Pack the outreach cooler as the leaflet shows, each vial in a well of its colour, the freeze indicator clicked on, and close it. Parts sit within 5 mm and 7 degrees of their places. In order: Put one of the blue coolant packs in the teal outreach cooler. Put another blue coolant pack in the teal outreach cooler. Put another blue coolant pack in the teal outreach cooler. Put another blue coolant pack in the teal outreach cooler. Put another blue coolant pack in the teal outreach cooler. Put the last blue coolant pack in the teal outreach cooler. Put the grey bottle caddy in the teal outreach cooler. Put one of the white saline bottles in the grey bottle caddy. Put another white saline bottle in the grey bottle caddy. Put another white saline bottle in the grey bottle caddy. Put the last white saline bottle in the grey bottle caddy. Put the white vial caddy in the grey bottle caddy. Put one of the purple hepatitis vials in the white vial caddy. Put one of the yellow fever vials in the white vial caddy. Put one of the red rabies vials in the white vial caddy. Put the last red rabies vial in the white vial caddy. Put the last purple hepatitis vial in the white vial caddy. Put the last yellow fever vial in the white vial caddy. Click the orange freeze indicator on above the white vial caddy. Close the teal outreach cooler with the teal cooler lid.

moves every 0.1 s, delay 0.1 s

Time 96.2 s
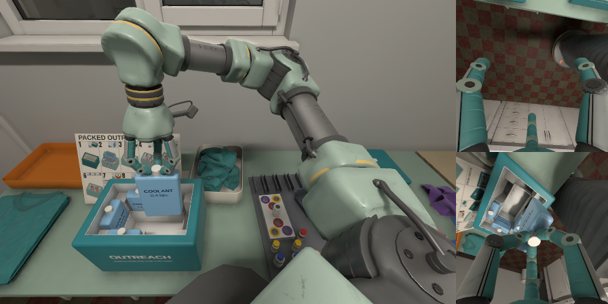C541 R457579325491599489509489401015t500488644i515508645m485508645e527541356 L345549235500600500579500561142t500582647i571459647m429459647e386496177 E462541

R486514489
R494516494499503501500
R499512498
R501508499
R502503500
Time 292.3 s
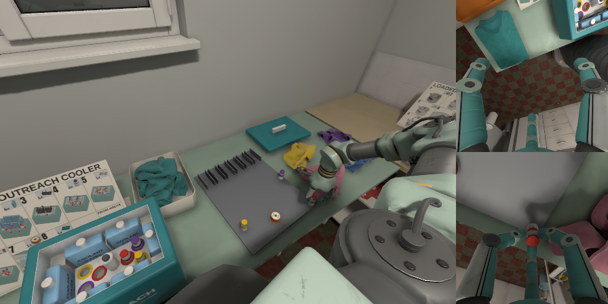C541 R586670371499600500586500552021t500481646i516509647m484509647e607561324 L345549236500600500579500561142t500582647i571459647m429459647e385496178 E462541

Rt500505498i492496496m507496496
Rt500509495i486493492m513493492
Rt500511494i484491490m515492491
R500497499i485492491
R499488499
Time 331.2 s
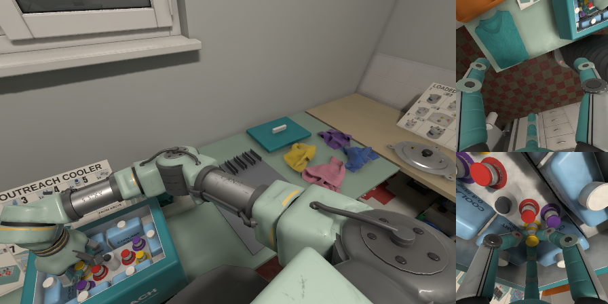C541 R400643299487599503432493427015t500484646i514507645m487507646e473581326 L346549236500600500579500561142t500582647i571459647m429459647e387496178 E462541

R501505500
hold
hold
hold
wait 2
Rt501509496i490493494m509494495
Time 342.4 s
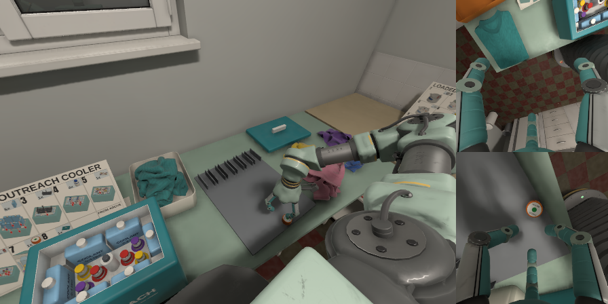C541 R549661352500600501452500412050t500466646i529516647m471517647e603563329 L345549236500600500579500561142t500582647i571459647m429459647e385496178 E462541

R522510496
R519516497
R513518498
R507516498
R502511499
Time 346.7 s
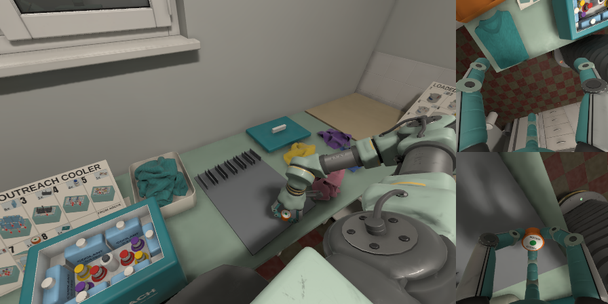C541 R551666349500600499452500413029t500479646i520512646m480513646e602564329 L345549236500600500579500561142t500582647i571459647m429459647e385496178 E462541

R438468477e471511525
R437468476
R438468476i459477464
R438467476
R438467476500501500500
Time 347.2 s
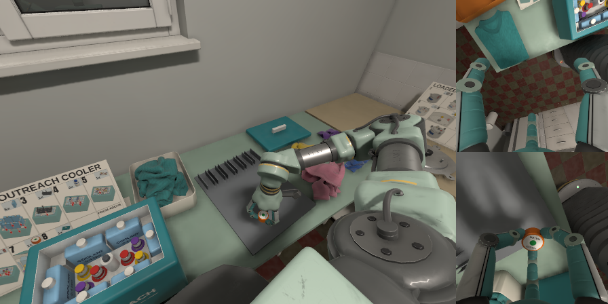C541 R526654340500600500452500412029t500479646i520512646m480513646e591569339 L345549236500600500579500561142t500582647i571459647m429459647e385496178 E462541

R438467476
R438468476e432504530
R438468475e427500527
R438468476e424496523
R438467476
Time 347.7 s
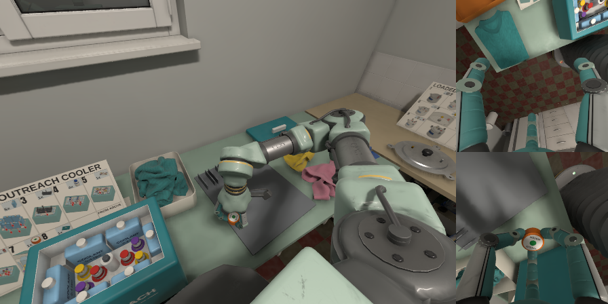C541 R497639330500600500451500413029t500479646i520513646m480513646e560572353 L345549236500600500579500561142t500582647i571459647m429459647e386496178 E462541

R438468476
R437469475
R437471475500501500500
R436473475
R435477475
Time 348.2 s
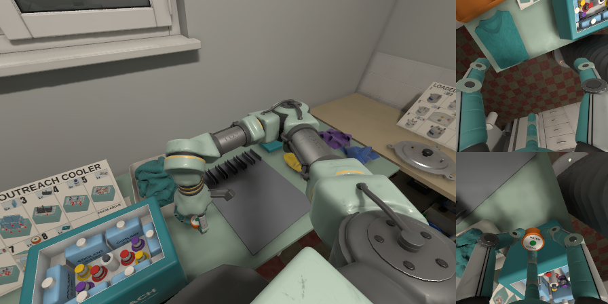C541 R474628322501600500451500413029t500479646i520513646m480513646e534569357 L345549236500600500579500561142t500582647i571459647m429459647e386496178 E462541

R434479475500500501500t500532480i460476464m541476464
R434482475
R434483474
R435485474
R436486475500501501500
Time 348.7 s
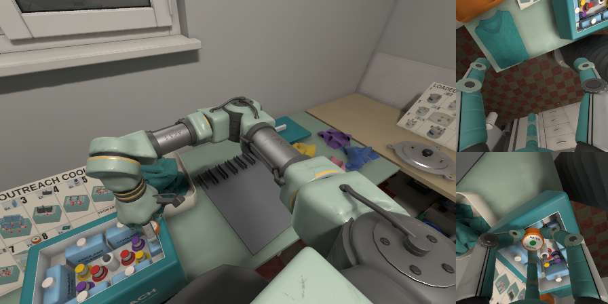C541 R443619311501600500450500413029t500479646i520512646m480513646e498564348 L345549236500600500579500561142t500582647i571459647m429459647e386496178 E462541

R441490477
R448496480
R461509485
R474520490
R487525494
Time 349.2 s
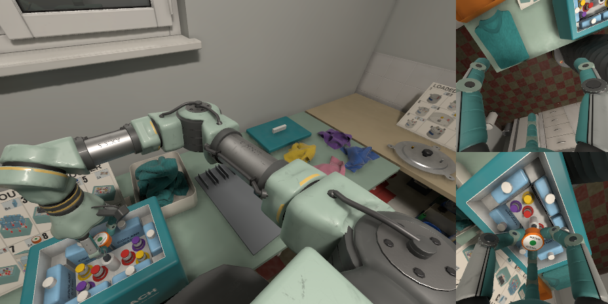C541 R421618303501600500449500414029t500479646i520512646m480513646e481563338 L346549236500600500579500561142t500582647i571459647m429459647e387496178 E462541

R495522498
R500515499
R501509500
hold
R501502500
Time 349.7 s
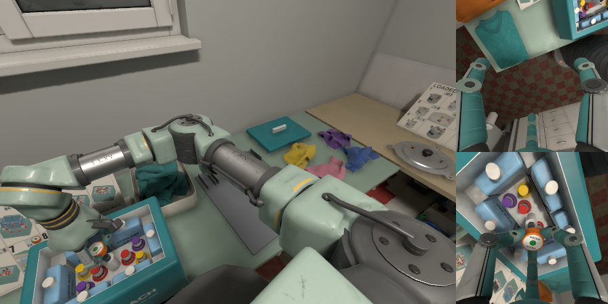C541 R418626302500600500449500414029t500479646i520512646m480513646e479567336 L346549236500600500579500561142t500582647i571459647m429459647e387496178 E462541

R502501500
hold
hold
R502499500
hold
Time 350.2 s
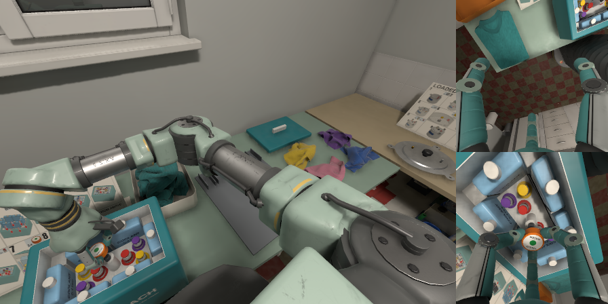C541 R418627302500600500449500414029t500479646i520512646m480513646e480568336 L346549236500600500579500561142t500582647i571459647m429459647e387496178 E462541

hold
hold
hold
R503499500
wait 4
R502507501499500501500t500531481i459476463m541475463
R502515503
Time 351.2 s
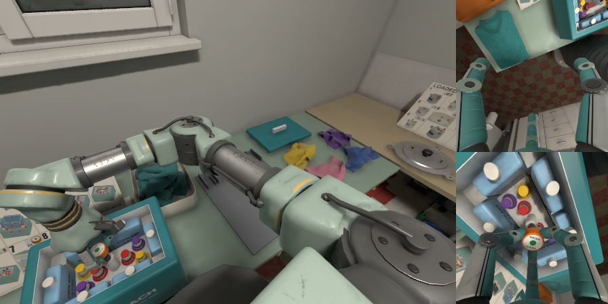C541 R418627302500600500449500414029t500479646i520512646m480513646e480568336 L346549236500600500579500561142t500582647i571459647m429459647e387496178 E462541

R502520503499500502500
R502518502
R502514500
R502510499
R501508499
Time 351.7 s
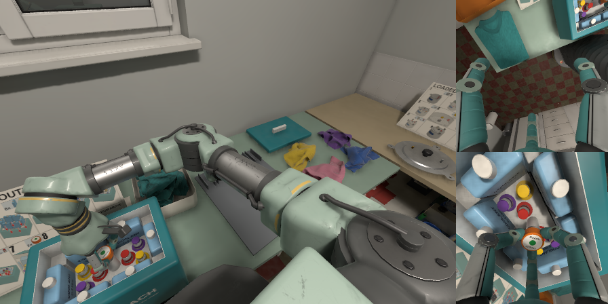C541 R418634303498600499449498414029t500479646i520512646m480512646e482573336 L346549236500600500579500561142t500582647i571459647m429459647e387496178 E462541

R501506500
R501504500
hold
hold
hold
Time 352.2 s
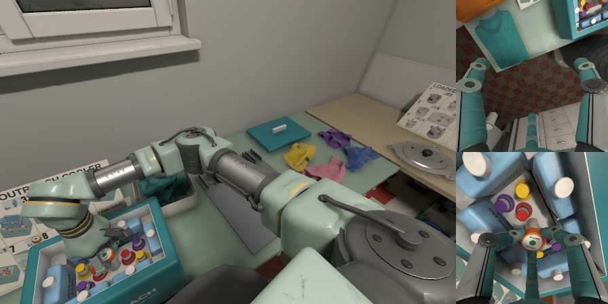C541 R418637303498600499449498414029t500479646i520512646m480512646e482575336 L346549236500600500579500561142t500582647i571459647m429459647e387496178 E462541

hold
R502502500
R502505500
R502508500
R502510500
R502512500
R502514500
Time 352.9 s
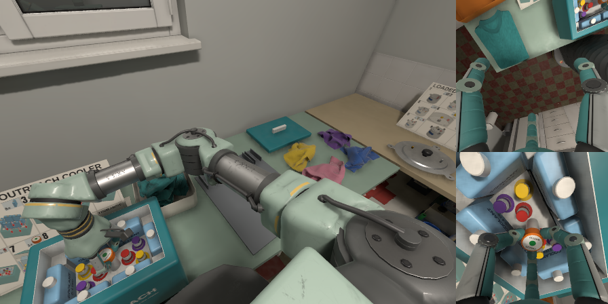C541 R418637303498600499449498414029t500479646i519512645m480512646e481576336 L346549236500600500579500561142t500582647i571459647m429459647e386496178 E462541

Rt500534478i461477467m540477466
hold
hold
R503515500
R503518500
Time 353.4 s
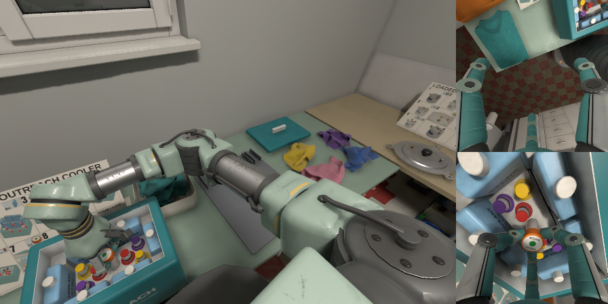C541 R417638303497600499449498414029t500479645i520512645m480512645e481577336 L345549236500600500579500561142t500582647i571459647m429459647e386496179 E462541

R503520500
R503521500
hold
hold
R502520500
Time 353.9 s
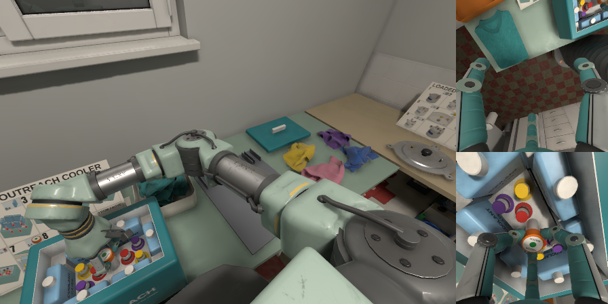C541 R416639304497600499449498414029t500479645i520512644m480513644e480577337 L345549236500600500579500561142t500582647i571459647m429459647e385496179 E462541

hold
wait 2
R503514500m539477468
R503508500
R503503500
R503499500
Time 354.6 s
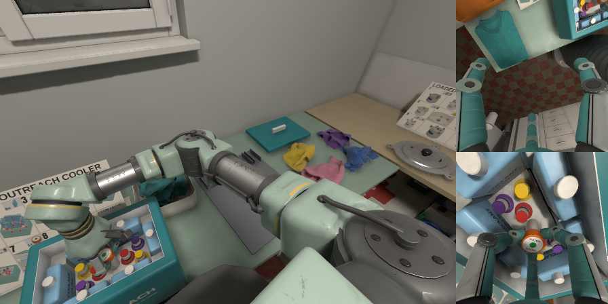C541 R417639303497600499449498414029t500479645i520512644m480513644e480577336 L345549236500600500579500561142t500582647i571459647m429459647e385496179 E462541

R503497499
R503496499
hold
hold
hold
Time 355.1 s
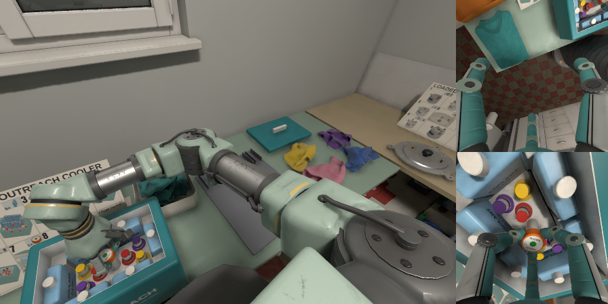C541 R418638303498600499449498414029t500479645i520512645m480513645e482576336 L346549236500600500579500561142t500582647i571459647m429459647e387496178 E462541

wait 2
R501498500
R501500500t500526486i468481478m532481478
Rt500509496i488493495m512493495
Rt500499500i500500501m500500501
R502500500t500498500i501501500m499501500
Rt500498500i502501500m498501500
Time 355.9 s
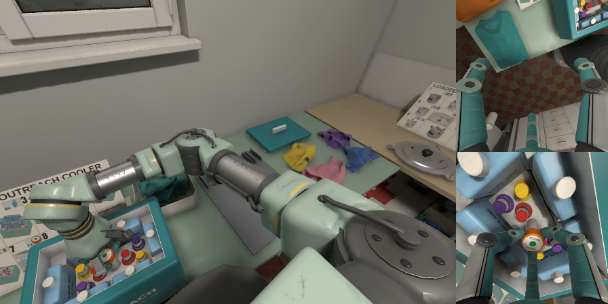C541 R418638303498600499449498414033t500477645i522513646m479513646e482576336 L346549236500600500579500561142t500582647i571459647m429459647e387496178 E462541

Rt500497499i503502499m497502499
Rt500493500i506503500m494503500
Rt500493501
Ri504502501m496501501
Rt500497501
